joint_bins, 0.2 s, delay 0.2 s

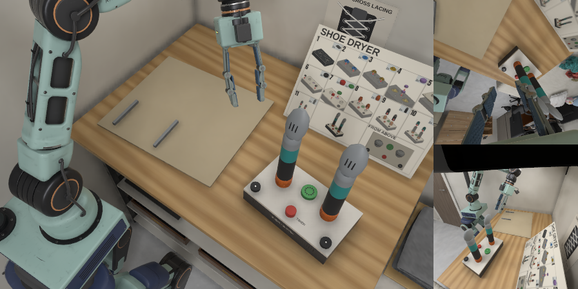R joints -1 27 -24 78 -18 89 115, 442 -249 1098, -37 -37 -85, 70 -71 1, 52. Torso joints 305. Base. Camera -115 -529 1746, 49 33 -81, 52 -86 -4

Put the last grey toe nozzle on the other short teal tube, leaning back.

122 125 129 131 128 131 135 171 128 128 128 128
